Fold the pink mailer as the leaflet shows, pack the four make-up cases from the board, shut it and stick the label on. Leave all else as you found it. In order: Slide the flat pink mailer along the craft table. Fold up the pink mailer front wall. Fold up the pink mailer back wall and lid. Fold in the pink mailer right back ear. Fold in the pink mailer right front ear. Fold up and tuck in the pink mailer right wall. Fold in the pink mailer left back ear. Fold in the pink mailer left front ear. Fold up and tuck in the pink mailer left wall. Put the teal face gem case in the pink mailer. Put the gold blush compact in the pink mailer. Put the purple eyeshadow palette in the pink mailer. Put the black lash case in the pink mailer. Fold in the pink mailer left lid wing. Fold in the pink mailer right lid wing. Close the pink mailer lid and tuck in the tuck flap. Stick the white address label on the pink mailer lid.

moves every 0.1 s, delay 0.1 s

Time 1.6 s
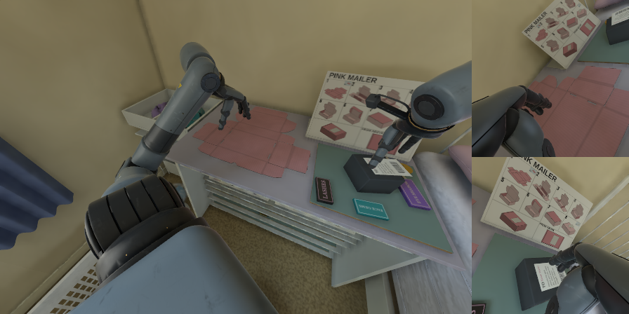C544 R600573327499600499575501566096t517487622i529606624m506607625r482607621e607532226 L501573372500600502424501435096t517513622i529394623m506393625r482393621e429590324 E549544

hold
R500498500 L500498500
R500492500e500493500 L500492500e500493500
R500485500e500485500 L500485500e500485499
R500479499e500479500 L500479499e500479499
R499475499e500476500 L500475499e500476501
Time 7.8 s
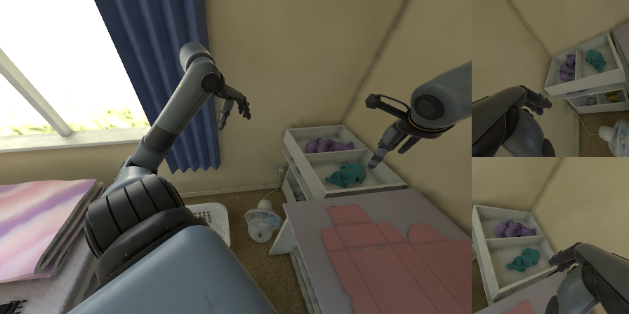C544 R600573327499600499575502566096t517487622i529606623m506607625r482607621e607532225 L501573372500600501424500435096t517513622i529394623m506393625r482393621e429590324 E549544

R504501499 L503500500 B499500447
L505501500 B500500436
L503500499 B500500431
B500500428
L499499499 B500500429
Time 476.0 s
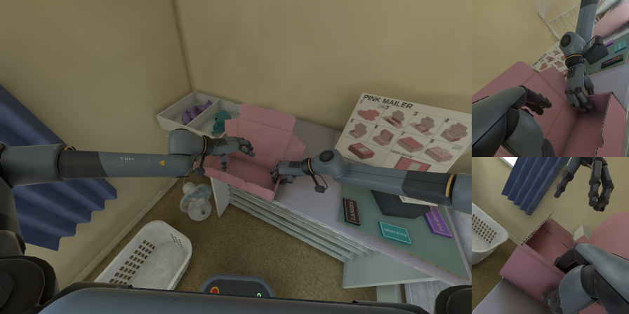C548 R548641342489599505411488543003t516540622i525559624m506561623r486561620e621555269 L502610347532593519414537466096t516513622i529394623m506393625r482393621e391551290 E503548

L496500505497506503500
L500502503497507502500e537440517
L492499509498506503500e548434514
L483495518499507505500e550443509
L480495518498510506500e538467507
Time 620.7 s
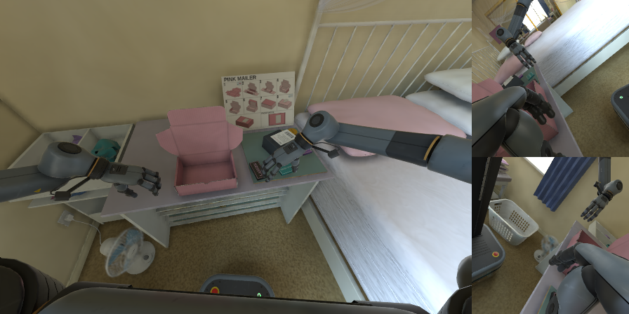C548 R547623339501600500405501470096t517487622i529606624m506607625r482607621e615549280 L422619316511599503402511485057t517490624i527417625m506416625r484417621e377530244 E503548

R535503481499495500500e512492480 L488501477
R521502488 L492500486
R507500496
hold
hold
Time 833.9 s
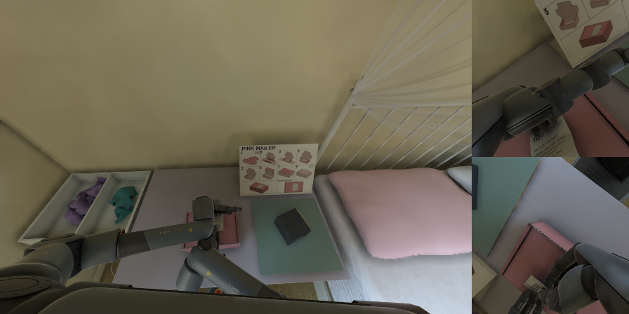C548 R478676305503521598515597479000t519539623i524552621m506550618r486562621e549625231 L480682321508596473506473404038t625486539i526431625m506433624r485430621e401603267 E503548

R500500504 L499498501
Lm500499500
hold
hold
hold
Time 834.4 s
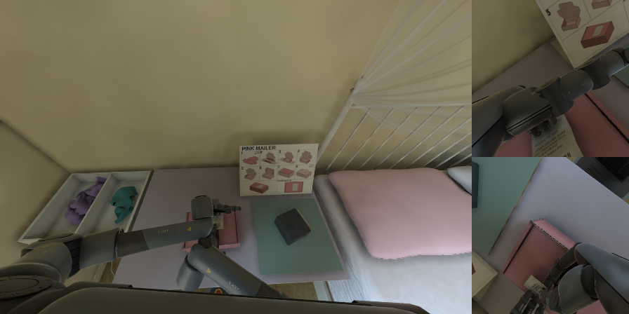C548 R478676306503521598515597479000t519539623i524552621m506550618r486562621e549625231 L480682321508596473506473404039t625486539i526431625m506431624r485430621e401602267 E503548

L500501500
hold
L500502500
hold
L500501499
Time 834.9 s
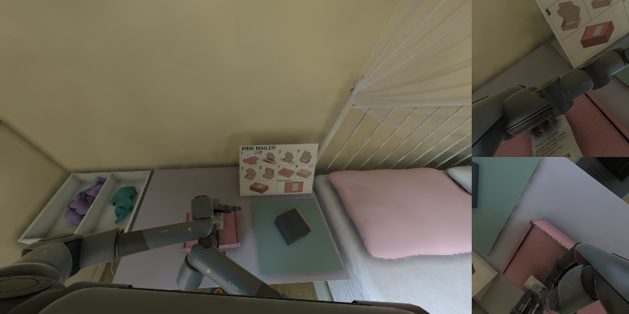C548 R478676306503521598515597479000t519539623i524552621m506550618r486562621e549625231 L480682321508596473506473404039t625486539i526431625m506431624r485430621e401602267 E503548

L500501500
L500502500
Lm500499501
Lm500498501
L500502500m500497501
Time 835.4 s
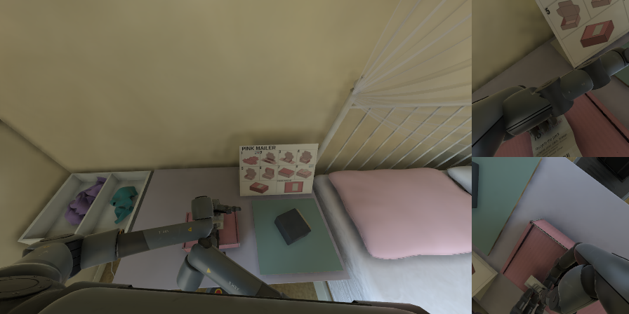C548 R478676306503521598515597479000t519539623i524552621m506550618r486562621e549625231 L480683321508596473506473404038t625486539i526431625m506432624r485430621e401603267 E503548

Lm500496502
L500500500m500495502
Lm500494502
Lm500494502
Lm500495501
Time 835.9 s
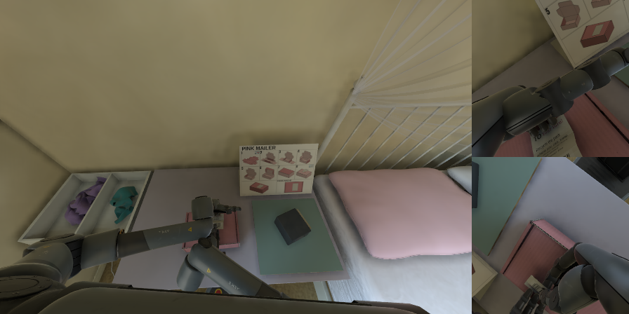C548 R478676306503521598515597479000t519539623i524552621m506551618r486562621e549625231 L480682321508596473506473404039t625486539i526431625m506430625r485430621e401603267 E503548

Lm500497500
Lm500499500
Lm500502499
L500501499m500504499
L500501499m500506499
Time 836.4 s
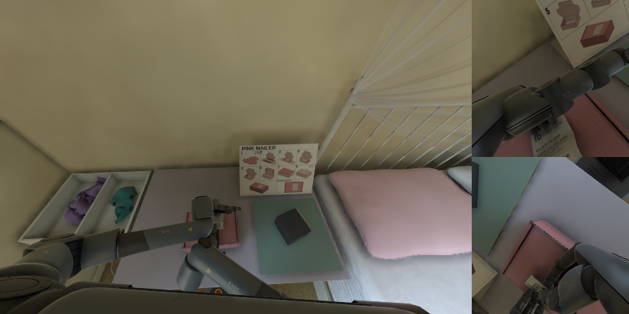C548 R478676306503521598515597479000t519539623i524552621m506551618r486562621e549624231 L480683321508596473506473404040t625486539i526431625m506429624r485430621e401603267 E503548

L500501500m500505499
L500502500m500501500
Lm500497501
L500502500i500499500m500494502
Li500498500m500491503
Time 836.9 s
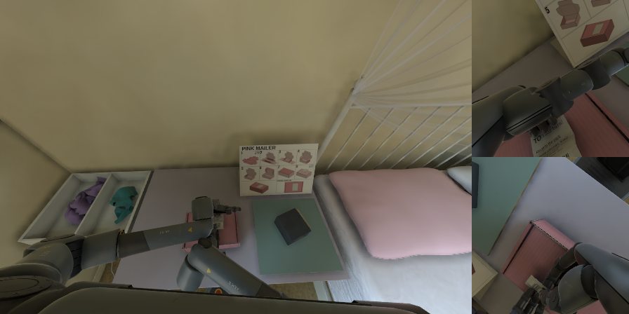C548 R478676306503521598515597479000t519539623i524552621m506551618r486562621e549625231 L480683321508596474506473404037t625486539i525432625m506434624r485430621e401603267 E503548

L500500500i500497500m500488503
Li500497500m500486503
Li500499500m500487503
Li500501500m500492502
Li500502500m500498502
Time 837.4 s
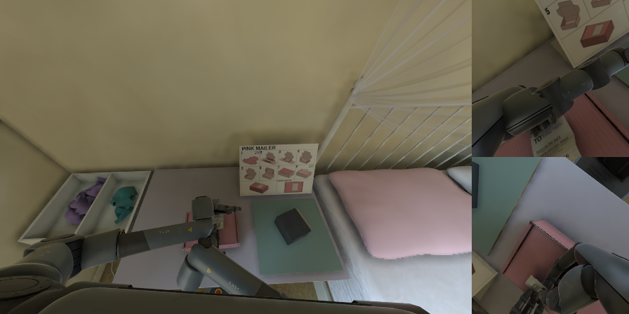C548 R478676306503521598515597479000t519539623i524552621m506551618r486562621e549625231 L480683321508596474506473404043t625486539i526429625m506425625r485430621e401603267 E503548

Lm500502501
Rt500500499m500495496
Rt499494500
Rt498491501i500495497 L500502498
Rt498489501i500495497m500495496 Lm500500501
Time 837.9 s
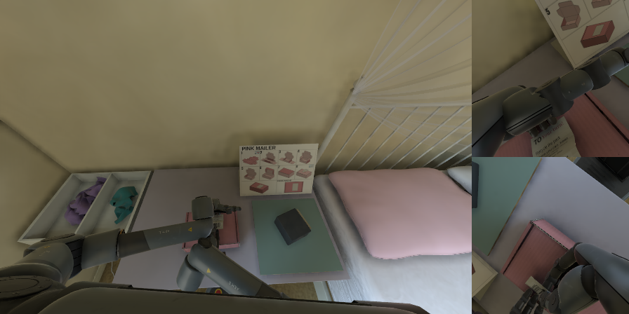C548 R478676306503521598515597479000t518534623i524549619m506548615r486562621e549624231 L480683322508596474506473404041t625486539i526431625m506427626r485430621e401603267 E503548

Rt498489501i500495497m500496497
Rt498490501i500495497m500497499
Rt499491500i500495497m500499501 Lm500500501
Rt499492500i500495497 Lm500500501
Rt499492499i500497498 Lm500500501
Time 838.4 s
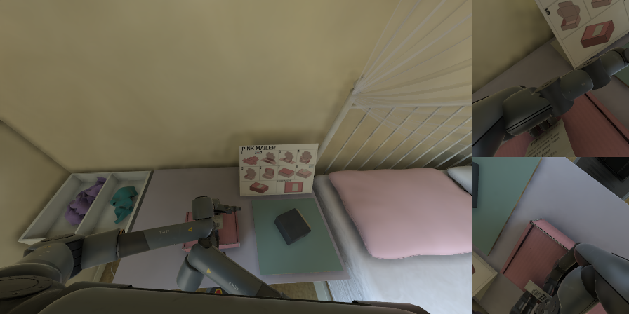C548 R478676306503521598515597479006t516519624i523541614m506543613r486562621e549625231 L480683322508596474506474404041t625486539i526431625m506428626r485430621e401603267 E503548

Ri500501500m500501500 Lm500500501
Ri500504503 Lm500500501
Rt500499500i500505503 Lm500500501
Ri500505503 Lm500500501
Ri500504502 Lm500500501
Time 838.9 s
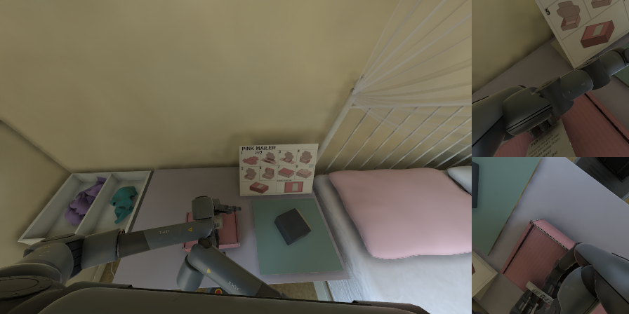C548 R478676306503521598515597479014t515513624i523543616m506544613r486562621e549625231 L480683322508596474506474404040t625486539i526431625m506429627r485430621e401603267 E503548

Ri500502501 Lm500500501
Ri500499499 Lm500500501
Rt500501500i500496498 Lm500500501
Ri500496498 Lm500500501
Ri500496498 Lm500500501
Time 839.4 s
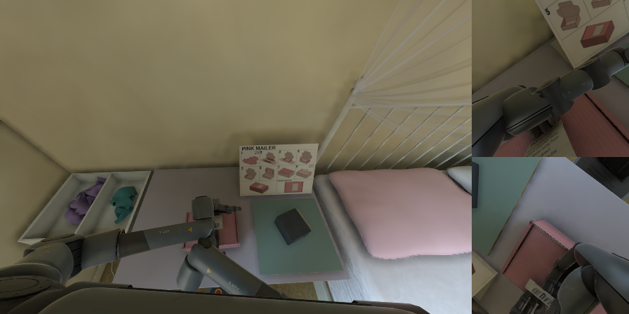C548 R478676306503521598515597479014t515513624i523543616m506544613r486562621e549625231 L480683322508596474506474404039t625486539i526431625m506430627r485430621e401603267 E503548

Ri500497498 Lm500500501
Ri500498499 Lm500500501
Ri500501501 Lm500500501
Ri500503502 Lm500500501
Ri500505503 Lm500500501
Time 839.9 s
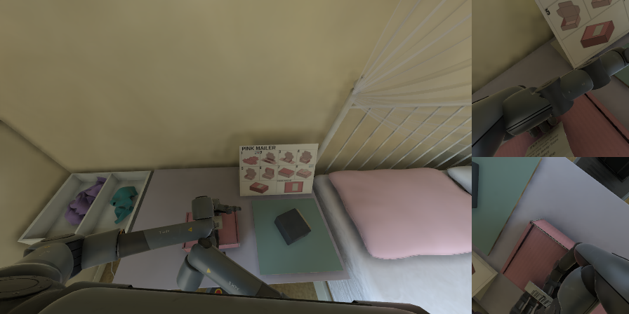C548 R478676306503521598515597479012t515514624i523541614m506544613r486562621e549625231 L480683322508596474506473404039t625486539i526431625m506432628r485430621e401603267 E503548

Ri500504502 Lm500500501
Ri500503501
Ri500501500 Lm500500501
Ri500498498
Ri500496497 Lm500500501
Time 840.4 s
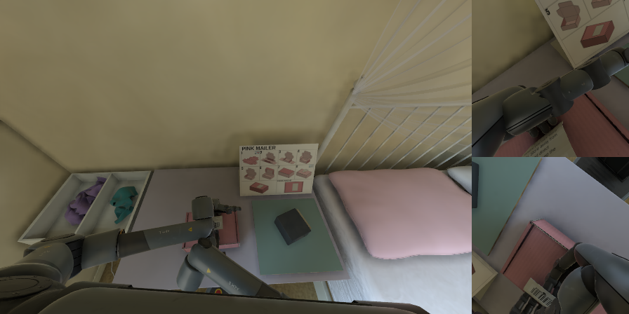C548 R478676306503521598515597479014t515514624i523545616m506544613r486562621e549625231 L480683322508596474506473404038t625486539i526431625m506433628r485430621e401603267 E503548

Ri500496498 Lm500500501
Ri500497499 Lm500500501
Ri500498500 Lm500500501
hold
Ri500501501
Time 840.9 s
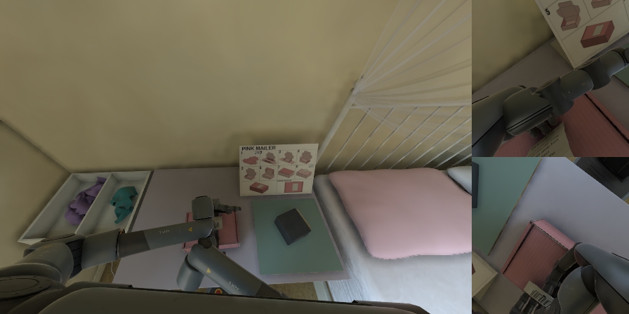C548 R478676306503521598515597479012t515514624i523540614m506544613r486562621e549625231 L480683322508596474506473404037t625486539i526431625m506435629r485430621e401603267 E503548

Ri500504502 L500501498
Ri500504502 L500499499
Ri500504502 L499497500
Ri500503501 L499495501
Ri500501500 L500492501
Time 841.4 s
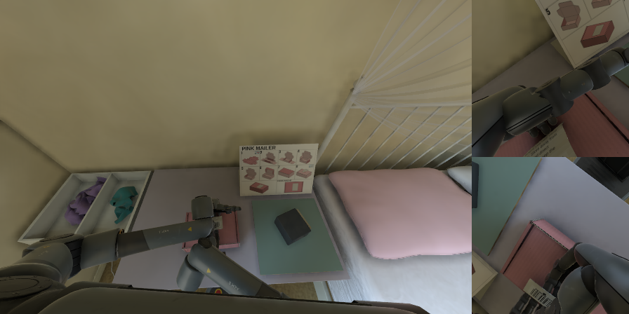C548 R478676306503521598515597479014t515514624i523545617m506544613r486562621e549625231 L480682321508596473506473404037t625486539i526431625m506434630r485430621e401603267 E503548

Ri500498499 L501491500
Ri500496498 L501490499
Ri500496498 L500490498
Ri500496498 L500493499
hold
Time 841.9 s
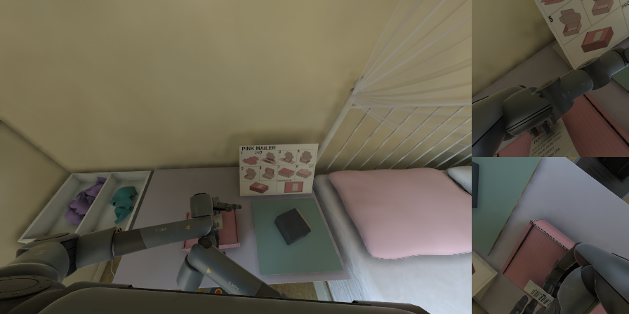C548 R478676306503521598515597479013t515514624i523541615m506544613r486562621e549625231 L480677321508596473506473404037t625486539i526431625m506434630r485430621e399601267 E503548

Ri500499500 L500499500
Ri500502501
Ri500504502
hold
Ri500504502
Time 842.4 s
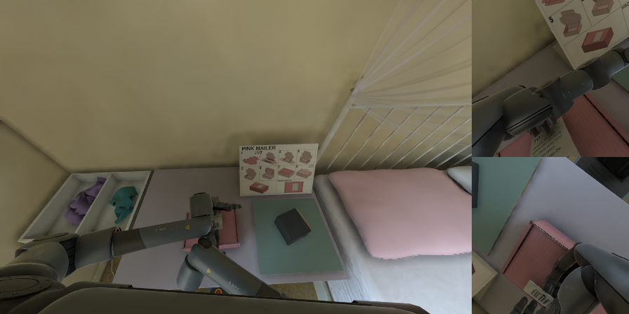C548 R478676306503521598515597479013t515514624i523542615m506544613r486562621e549625231 L480677321508596473506473404037t625486539i526431625m506434630r485430621e399601267 E503548

hold
Ri500501500
Ri500498498
Ri500495497
hold
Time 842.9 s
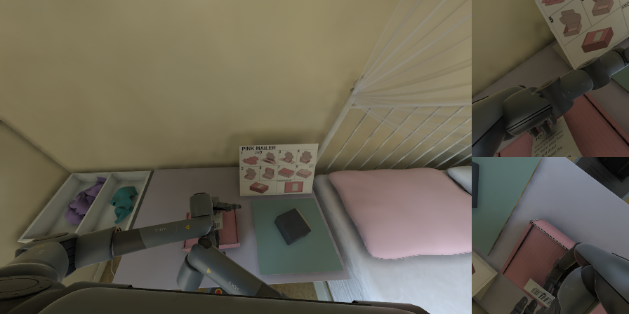C548 R478676306503521598515597479014t515514624i523544615m506544613r486562621e549625231 L480677321508596473506473404037t625486539i526431625m506434630r485430621e399601267 E503548

Ri500497499
hold
Ri500500501
Ri500502502 Lt500493503i500496500m500496499r500496500
Ri500504503 Lt495480510i501486501m500492499r499487501
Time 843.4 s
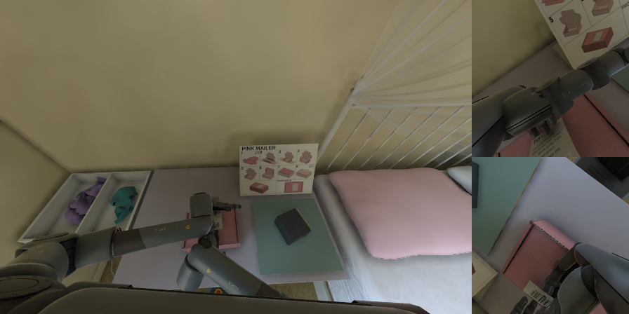C548 R478676306503521598515597479012t515514624i523540615m506544613r486562621e549625231 L480677321508596473506473404037t625486539i526430625m506434629r485430621e399601267 E503548

Ri500504502 Lt493471514i501485501m500490500r499484502
Ri500503500 Lt488464517i501486501m500488501r499484501
Ri500502500 Lt493478510i501491500m500487500r498483499
Ri500500499 Lt496489505i501492500m500488499r499484498
Ri500497498 Lt498495502i501493500m500488499r499488499
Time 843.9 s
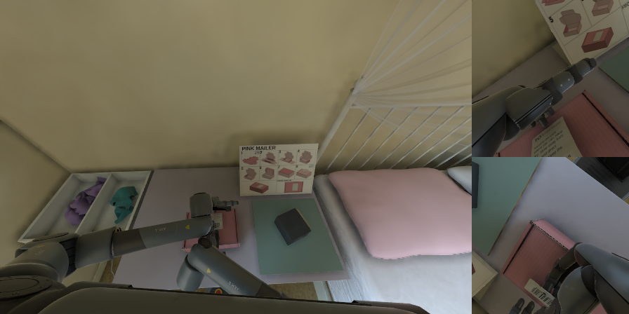C548 R478676306503521598515597479014t515514624i524545616m506544613r486562621e549625231 L480677321508596473506473404018t616448557i527411626m506417629r483406622e399601267 E503548

Ri500496498 Lm500488498r499492499
Lt498497501i501495500m500488498r499494500
Ri500497499 Lt499499500i501494499m500488497
Ri500498500 Li501493498m500489497
Ri500500501 Lt498498501i501492498m500493498
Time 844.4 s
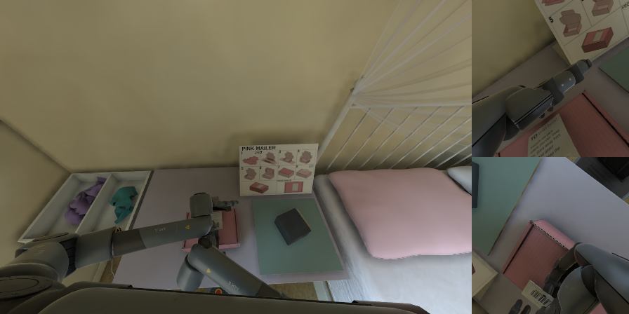C548 R478676306503521598515597479012t515514624i523540614m506544613r486562621e549625231 L480677321508596473506473404028t613443559i528401625m506398626r482393621e399601267 E503548

Ri500502502 Lt495494502i500495499
Ri500504502 Lt493492503
Ri500503501 Lt493492503i500499500
Ri500503500 Lt493493503
Ri500502500
